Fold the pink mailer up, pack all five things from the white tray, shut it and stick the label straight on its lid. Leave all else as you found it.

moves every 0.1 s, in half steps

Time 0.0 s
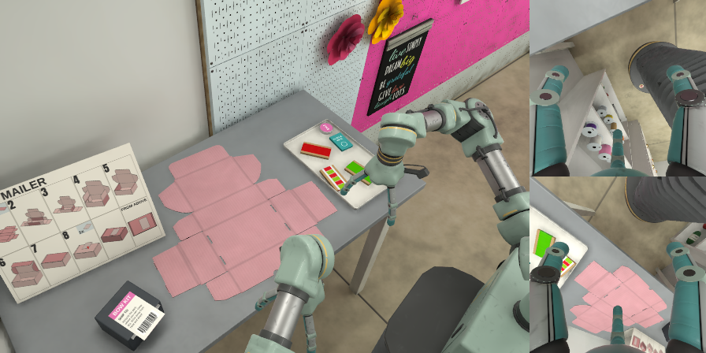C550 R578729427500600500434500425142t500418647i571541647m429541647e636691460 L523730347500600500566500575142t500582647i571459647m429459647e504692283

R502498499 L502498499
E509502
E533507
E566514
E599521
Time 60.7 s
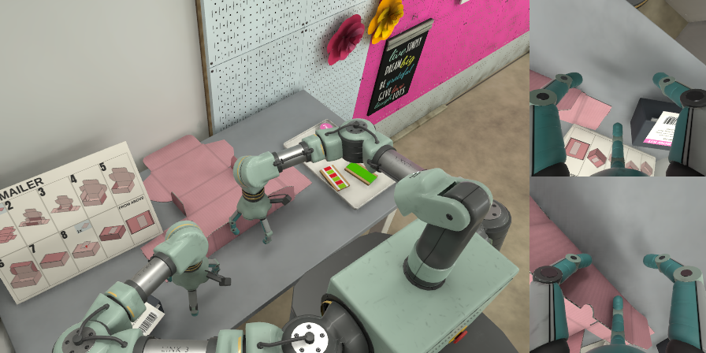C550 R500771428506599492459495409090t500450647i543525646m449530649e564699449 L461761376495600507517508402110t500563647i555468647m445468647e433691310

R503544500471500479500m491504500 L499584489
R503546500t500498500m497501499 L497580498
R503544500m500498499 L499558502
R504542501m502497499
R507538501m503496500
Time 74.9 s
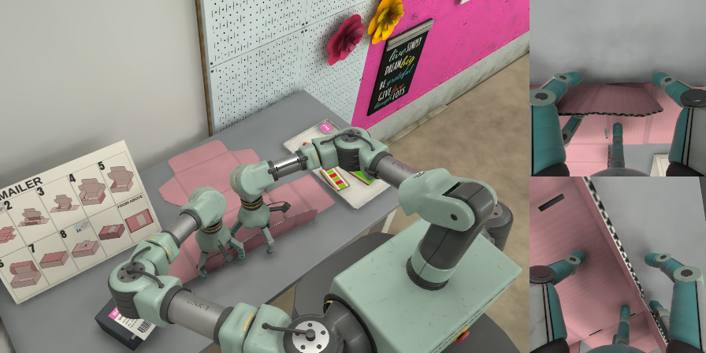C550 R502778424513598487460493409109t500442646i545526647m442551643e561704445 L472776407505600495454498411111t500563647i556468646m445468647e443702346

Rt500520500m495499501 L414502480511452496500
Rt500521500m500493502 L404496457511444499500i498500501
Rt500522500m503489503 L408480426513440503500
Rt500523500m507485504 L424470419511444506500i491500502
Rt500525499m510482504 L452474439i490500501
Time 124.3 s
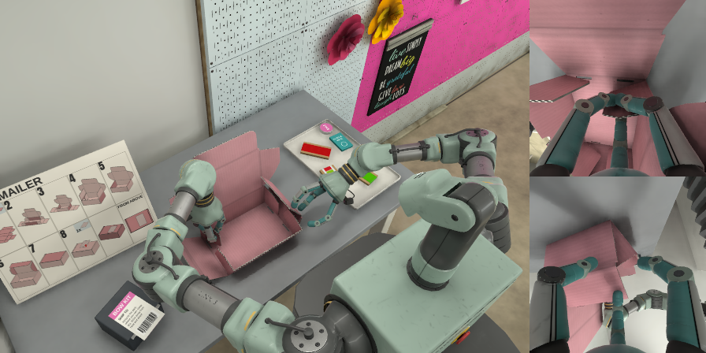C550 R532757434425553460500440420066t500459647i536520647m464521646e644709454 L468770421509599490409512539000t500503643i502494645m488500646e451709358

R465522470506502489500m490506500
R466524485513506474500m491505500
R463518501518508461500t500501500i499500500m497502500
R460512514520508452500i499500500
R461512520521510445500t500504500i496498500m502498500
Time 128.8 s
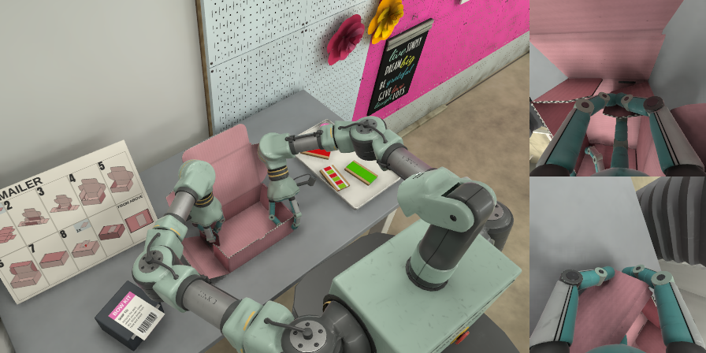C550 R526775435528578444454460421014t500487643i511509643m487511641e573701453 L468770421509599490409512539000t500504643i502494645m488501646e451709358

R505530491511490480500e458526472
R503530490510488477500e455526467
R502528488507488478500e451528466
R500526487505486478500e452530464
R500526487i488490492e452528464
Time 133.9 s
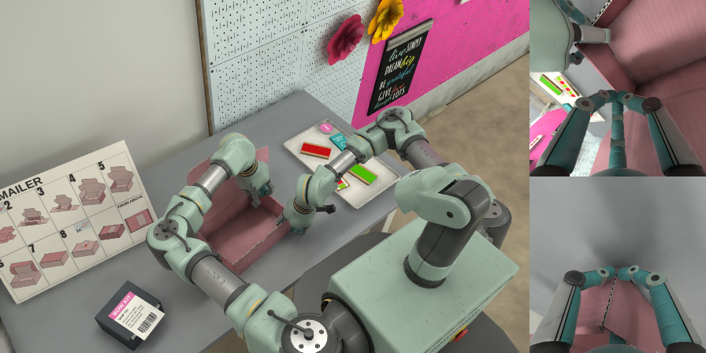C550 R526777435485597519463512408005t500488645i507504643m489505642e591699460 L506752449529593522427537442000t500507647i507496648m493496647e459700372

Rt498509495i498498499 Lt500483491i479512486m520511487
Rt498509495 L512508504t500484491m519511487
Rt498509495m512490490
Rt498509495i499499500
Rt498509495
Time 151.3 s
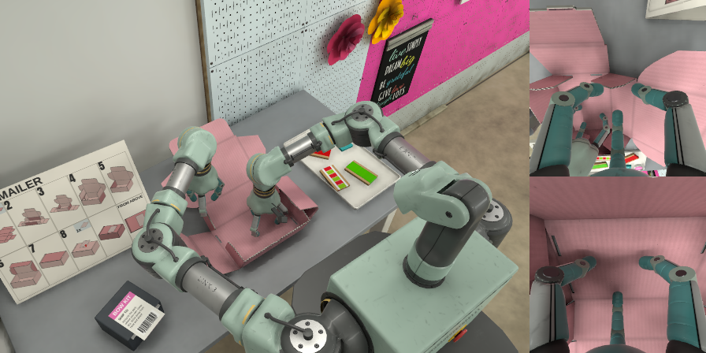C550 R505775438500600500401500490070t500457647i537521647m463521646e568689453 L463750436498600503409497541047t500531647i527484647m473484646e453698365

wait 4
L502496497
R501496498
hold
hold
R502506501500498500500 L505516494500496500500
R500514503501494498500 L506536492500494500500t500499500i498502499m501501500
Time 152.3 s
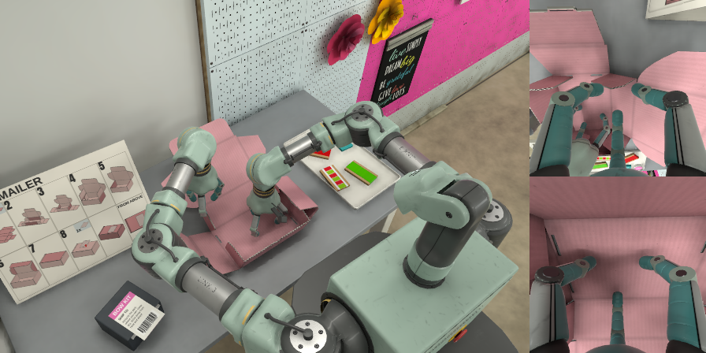C550 R505775438500600500401500490070t500457647i537521647m462521646e568689453 L463750436498600503409497541047t500531647i527484647m473484646e453698364

R500522503 L507556491i499501500
R499524502 L507566495t500495500i496503500m503502500
R501524498 L507562498500498500500t500495500i496502500m504502500
R501520498 L508552499t500492500i493504500m507504500
R504520498500500500500 L509534502t500488500i489506500m510506500
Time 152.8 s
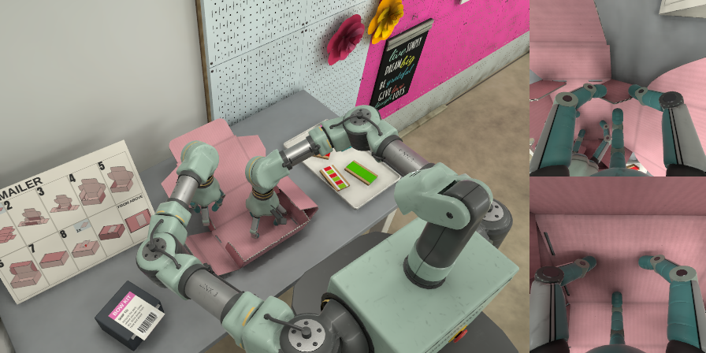C550 R504779438500600500401500487070t500457646i537520646m462520646e568692452 L464762435498600503408497539036t500525647i522487647m477486647e454705364

Ri501502501m500502501 L509518505t500494500i495503500m504502500
Lt500494500i495503500m504503500
L505504507t500494500i495503500m504503500
Ri501503501m500503501
Ri501503502 L503500500t500494500i494503500m505502500
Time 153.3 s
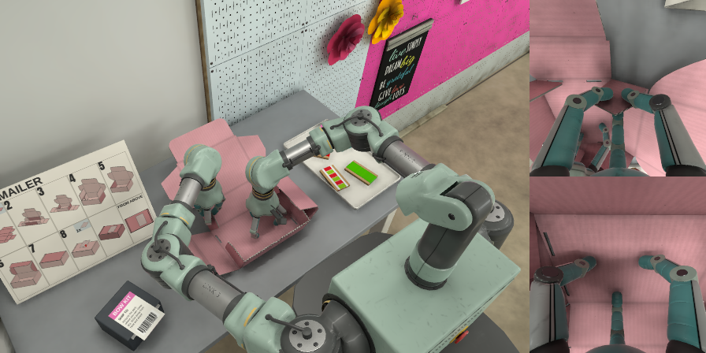C550 R504779438500600500401500488070t500457646i538520646m462520646e568692452 L465764436498600503408497539015t500514647i513492647m485492647e456707365

Rt500500501i501504502 L506498492t500494500i494503500m505502500
Rm500504502 L511496483t500494499i494503499m505502500
L518498474t500494499i494504499m505503500
Ri501504502 L525500466498500499500t500498499i498502499m502501499
Ri501505502 L531506461491500493500t500490494i488508492m513508492
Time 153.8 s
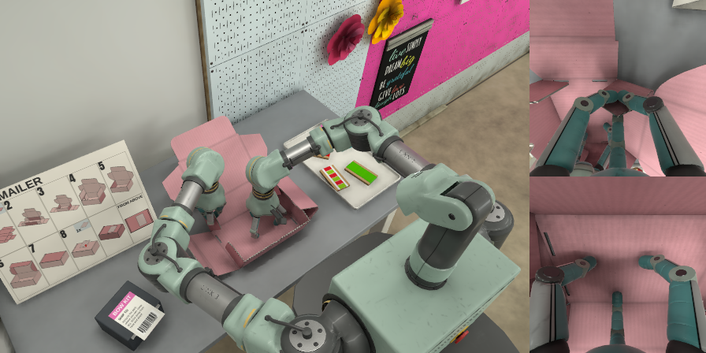C550 R504779439499600500401499488070t500457647i538520646m463521646e568692452 L467764433498600503408497539003t500508647i507496647m489494648e454707362

Rm499505501 L534512461482500488500t500481488i478513482m524513482
L535518466477500484500t500476483i472517474m530517475
Rt500499500i501506501 L533520475478500483500i473516475
L527524483483500486500i474516476m529514476
Rm499506501 L518526487487500490500t500478485
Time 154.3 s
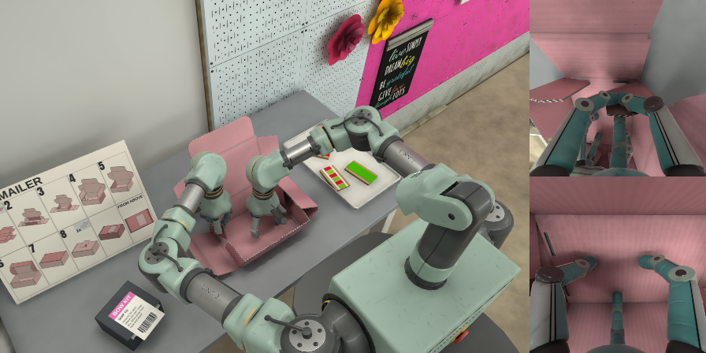C550 R504779439499600500401499488070t500457647i538520646m463521646e568692452 L473768426507599491408509538000t500505645i503496645m489498645e454708363

Ri501507501 L510526490m530513477
R502520497 L505526494
L501524496497502498500
R502518497 L498522499
R502504497t500498501
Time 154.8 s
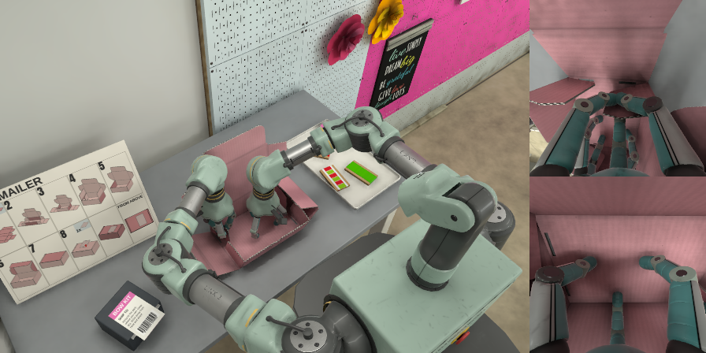C550 R504779438499600500401499487070t500458646i537521646m462521646e568692452 L475770425509599489408513538000t500504644i503495645m489498645e455710363

R502484497i502506502
R508440499t500497501i502506502m499505501
R515392504t500499500
R522350507500498500500t500501499i500497499m500497499
R533332511499494502500t500500499m499496499
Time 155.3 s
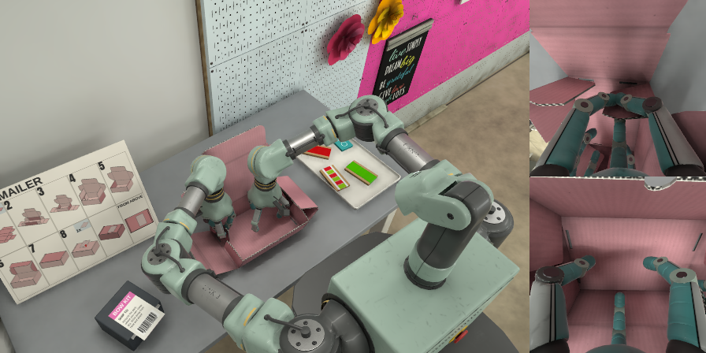C550 R506769439500600500401500487077t500455647i539528648m462526647e571683454 L475771426510599489409513538000t500503644i502494645m489498645e455710363

R558342521494476508500i500496498
R588362531489452517500
R622394543485428529500 L498512496
R644422551484410539500t500496500i504501500m497502500
R653454552486406550500
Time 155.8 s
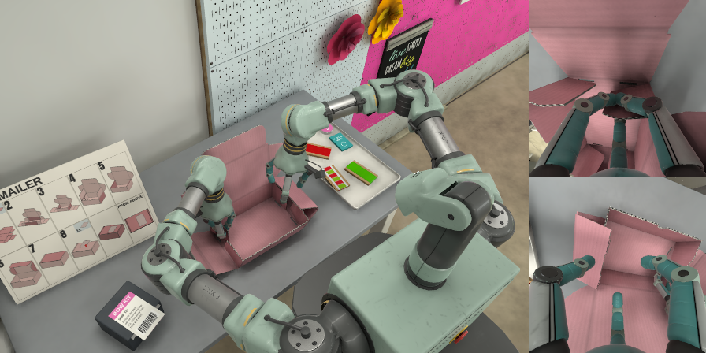C550 R523740445488599491411485456075t500454646i539523646m460523647e599672462 L475771425510599489409513539000t500503644i503494645m489498645e455710363

R645482549487410561500
R623512539485424570500
R602538530483440576500
R581556521480456579500
R564566516478468582500t500501500i499500500
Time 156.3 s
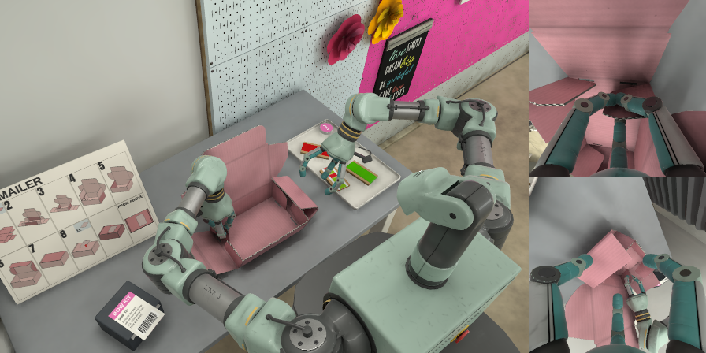C550 R545742451455582466459447426081t500451646i542524646m458524647e641692458 L475771425509599489409513538000t500503644i503494645m488498645e455710363

R551574507478476582500
R538582500480480583500m501500500
R517584488483486573500
R493580474489492558500
R481558472493496538500
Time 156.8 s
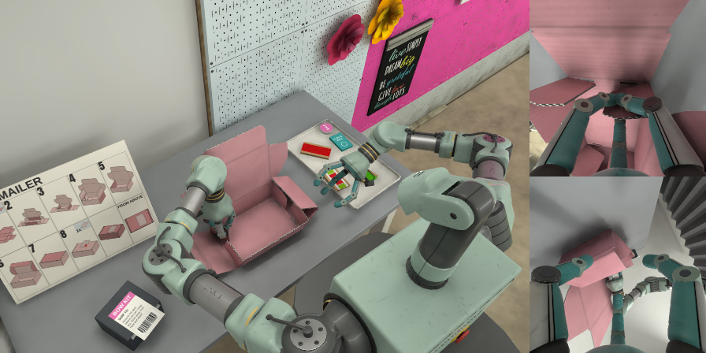C550 R551755451429548449499426432080t500452646i541524646m459524647e653712448 L475771425509599489409513538000t500503644i503494645m488498645e455710363

R482534478
hold
hold
hold
hold
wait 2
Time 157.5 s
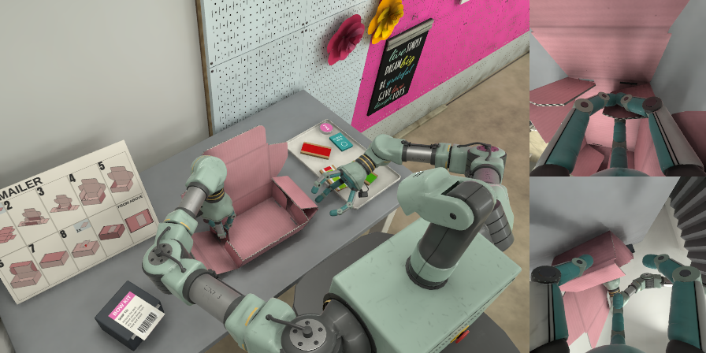C550 R549761448424537447509425434080t500452646i541524646m459524647e652717446 L475771425509599489409513538000t500503644i503494645m488498645e455710363

R497498498
hold
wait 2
R482510488500502500500t500502500i499499500m501499500e489524494
R467518477i497498500m503498500e482538491
R458522466501502498500t500507499i491495499m508495499e476540491
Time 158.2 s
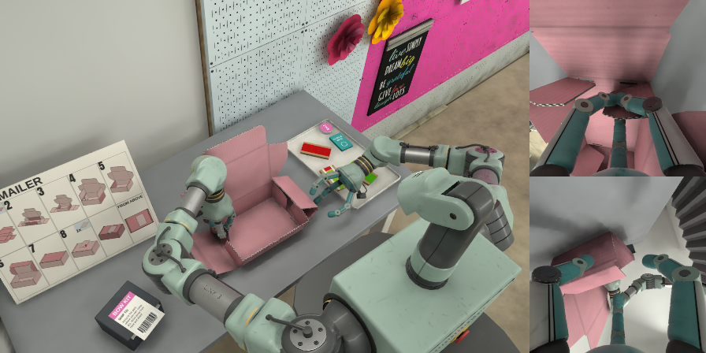C550 R547762447424538447509425434078t500453646i541524646m460524647e651720446 L475771425509599489409513538000t500503644i503494645m488498645e455710363

R455516464505502494500t500505500i496497500m504497500
R455506467517504478500t500501500i499499500m501499500
R455492469527506463500t500505500i494496499m507496499
R456486472538508449500t500510498i487493497m513493497
R453484475543508442500t500509499i489494498m511494498
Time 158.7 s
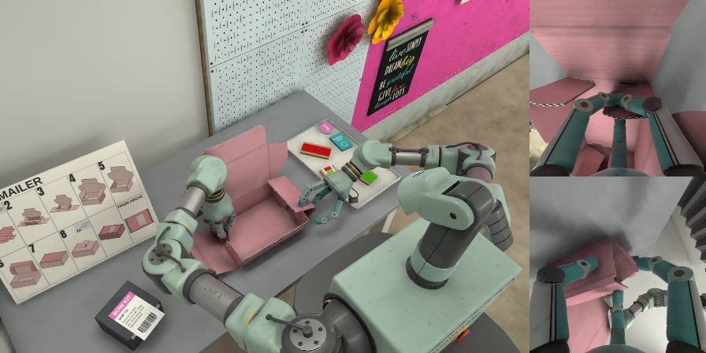C550 R539765441429552453498431428063t500459646i534519646m467519646e646717450 L475771425509599489409513538000t500503644i503494645m488498645e455710363

R447486483545508444500t500503500i498499500m502498500
R445492492542508447500t500503500i499500501m503497500
R448496502533508449500t500500499i501501500m500499500
R452498505524508450500t500499500m499500500
R463502504522506446500t500497500i501501499m498501500
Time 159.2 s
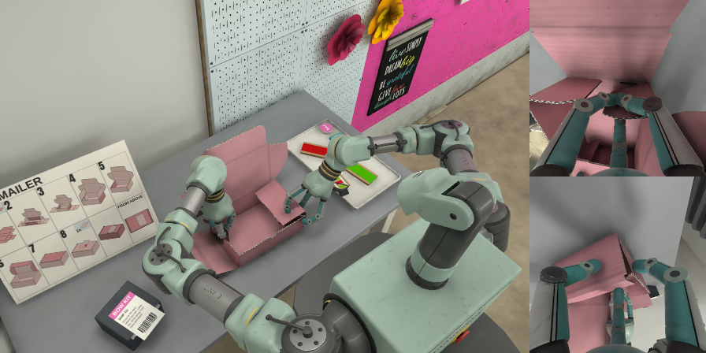C550 R530764439455585474473459413052t500464645i528516645m472518645e626706460 L475771425509599489409513538000t500503644i503494645m488498645e455710363

R473506502525504440500t500498501i502502501m498500501
R484514498529502441500t500504500i496498501m504496500
R495520496532502444500t500510498i489494498m511492497
R505526494532502454500t500512497i485491495m514491495
R513528493528500461500i486491495m511494496
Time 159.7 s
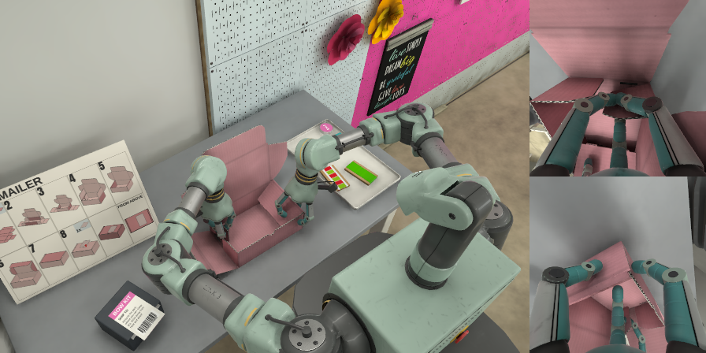C550 R528767439489599492461489409041t500468645i525515645m478513644e601696462 L475771425509599489409513538000t500503644i503494645m488498645e455710363

R516530492522500469500t500510498i487491496m507496499
R519532492518500474500t500509498i491492497m504499500
R521528493515500478500t500508498i493493498m504498500
R522526492514500486500t500507499i494494498m505497499
R522526492518500512500t500506499i495496499m505496499
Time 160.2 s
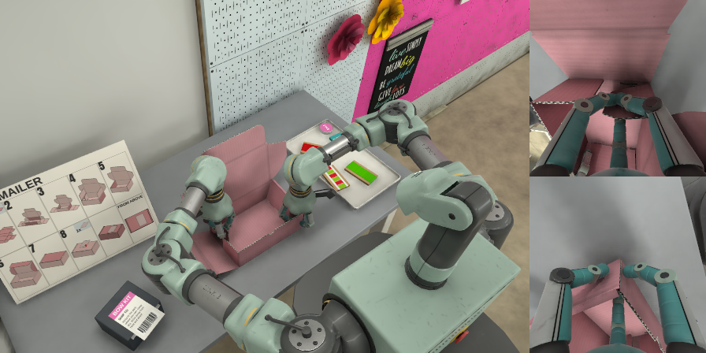C550 R532773438506600506460508408021t500479643i514507642m485509643e590694460 L475771425509599489409513538000t500503644i503494645m488498645e455710363

R522528492524498537500t500505500i496497500m506496499
R517522491523498542500t500501501i500500502m501498501
R511514493518498532500t500501501i497500500m503498499
Rt500501500i496500499m504497498
R500504497t500503499i495498498m506497497
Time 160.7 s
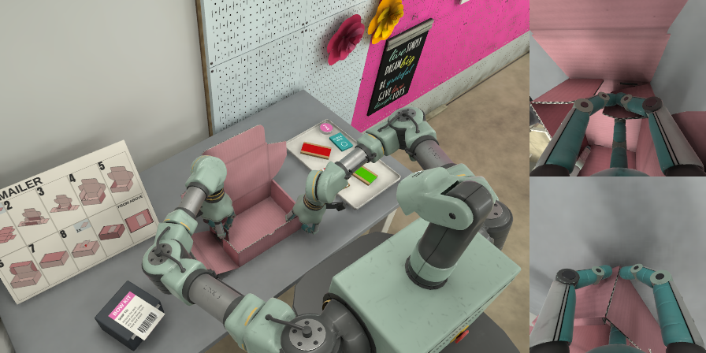C550 R534777438486597519460512409012t500483643i510505642m488506643e599700461 L475771425509599489409513538000t500503644i503494645m488498645e455710363

hold
Rt500505499i495497498m508496497
Rt500501501i499500501m503499500
hold
Rt500502499i497499499m505499498
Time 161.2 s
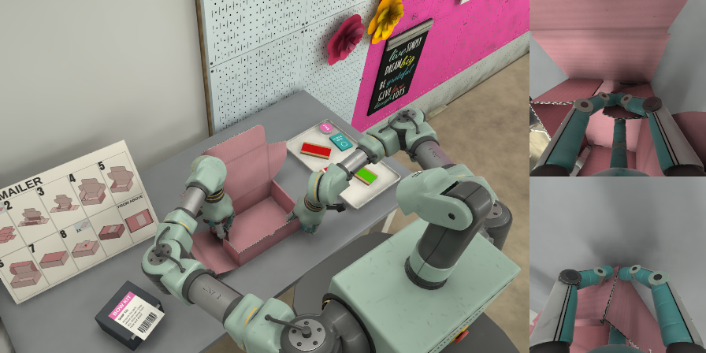C550 R534777438485597520459512409009t500484644i509505642m490505643e600700461 L475771425509599489409513538000t500503644i503494645m488498645e455710363

Rt500504498i495497497m507498497
Rt500505498i494496496m508497496
L500504497
Rt500505499i493496497m509496496 L500496497t500481487i476518477m530513478
Rt500505498 L500490497500500503500t500490492i485513485m521508485
L501484496505500507500t500507499i503502497m504499496
L502466494514500511500t500516502i516494502m492491501
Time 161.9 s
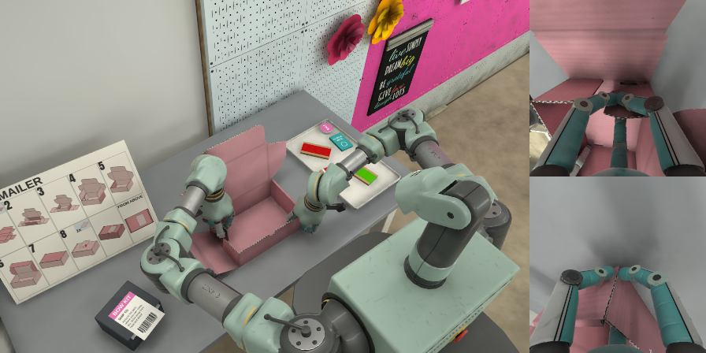C550 R534777438486597519459512409007t500486644i508504642m490505643e600700461 L475770425509599489408513538000t500505644i503495644m488499645e455709363

L503442492519500515500t500510503i510497503m498495502
Ri493496496 L501402493517500514500t500515503i514493503m492491503
R501500498 L504374495512496507500t500499501i499501501m502498501
L524372509510476497500t500495500m505501500
L553392527510450487500t500494500i496502501m505502500
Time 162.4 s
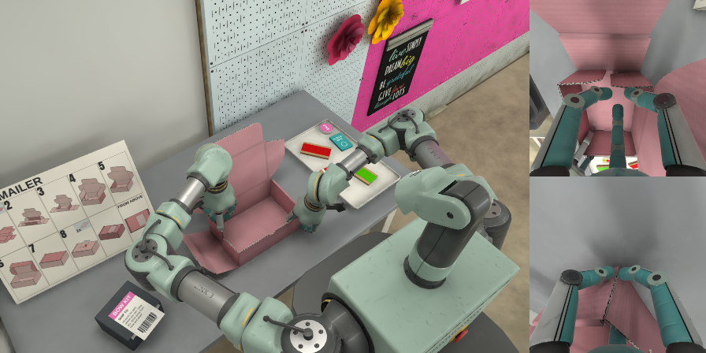C550 R534777438486597519459512409007t500486644i508504642m490505643e600700461 L475755425501600499407502538021t500519647i515491646m483491647e449698360

L582436548512424476500t500494500i496502500m504503500
L600478567511406467500t500495500i496502500m504503500e530504539
Rm509497496 L609506579510396462500t500494500i495503500m505503500e539528544
L612516584507392459500t500494500i495503500m505502500e545538546
L617518591497398475500t500494500i495503500m505503500
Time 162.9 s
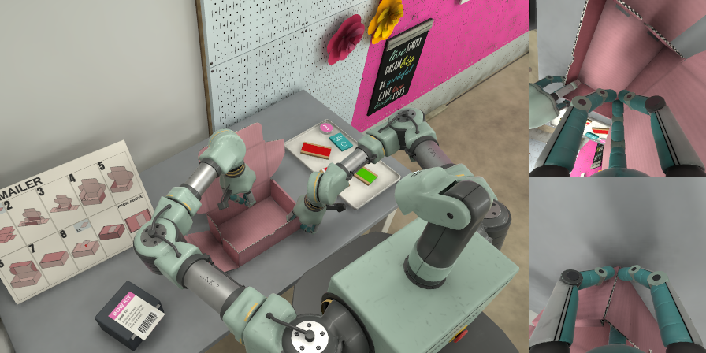C550 R534777438486597519459512409007t500486644i508504642m490505643e600700461 L494747438518598512405521478003t500509647i508495647m491495647e454696367

L620518593485412493500i495503500m505503500
L608518589473440517500t500495498i494503497m505503497
L590514579467466538500t500486492i484510489m516509489
L568520562464484548500t500480488i476514482m523514482
L551530546467494548500t500473481i468519471m531518472
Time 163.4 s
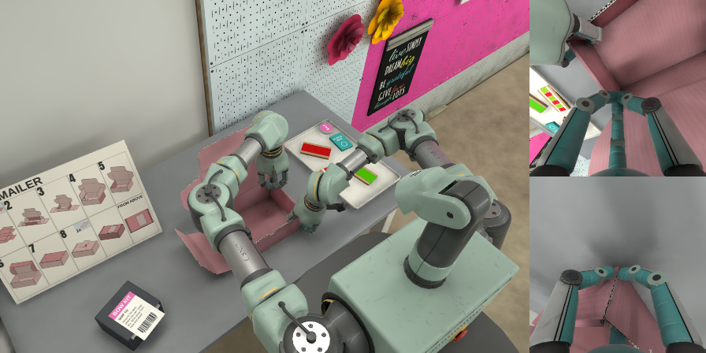C550 R534777438486597519459512409007t500486644i508504642m490505643e600700461 L512751454508600504420509440000t500506647i506496647m494496647e481690390

Rm510497495 L533530529476498537500
L518518512484500523500t500474482
Li469519472
hold
hold
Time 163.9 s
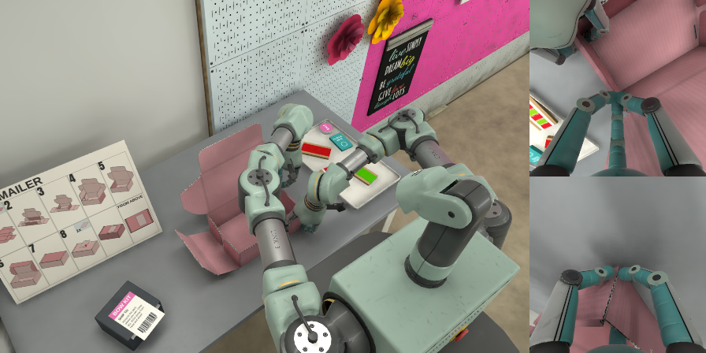C550 R534777438485597519459512409006t500486644i508504642m491505643e600700461 L517755459488599490422484440000t500505647i505496647m495496646e502690398

hold
L498500496
L498506493
L497514488503498500500
Rm510498495 L497520488
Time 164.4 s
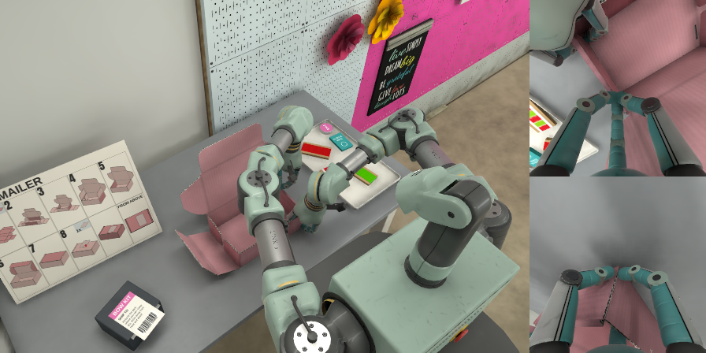C550 R534777438485597519459512409006t500486644i508504642m491505643e600700461 L517757458487599490422484439000t500505647i505496647m495496646e502691397

Ri493497496 L497522488
L499524492
L501526493
L501528493
R497500498 L501522493
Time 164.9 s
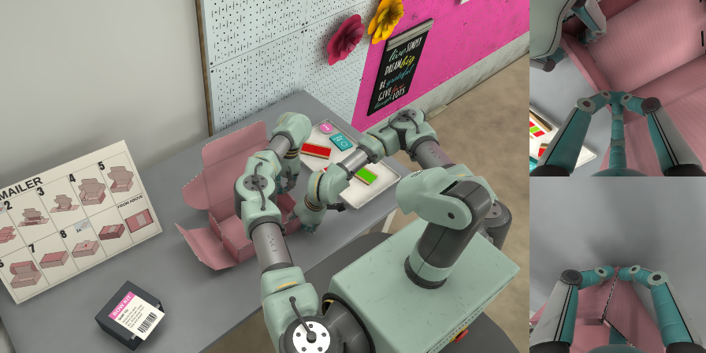C550 R534777438486597519459512410007t500486644i508505642m491504643e600700461 L516761457487599491422484439000t500505647i505497647m495497646e500694397

L501514493
L502510494
hold
hold
L501494496504500495500
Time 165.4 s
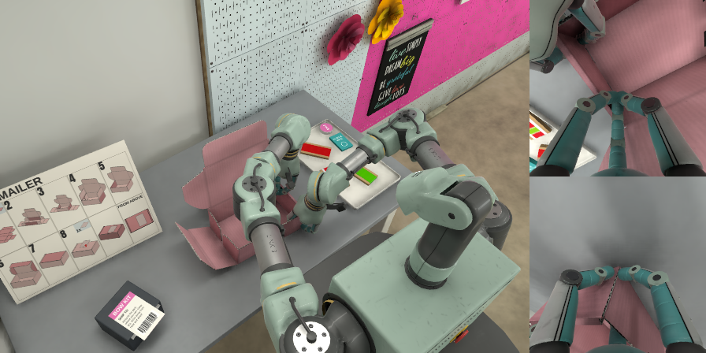C550 R534777438486597519459512410007t500486644i508504642m491504643e600700461 L516762457488599491422485439000t500505647i505497647m494497646e499694396

L498482493510500487500
L499470494517500478500
R498500496 L502462497525500469500
L504468498527500466500
L504480501527500466500
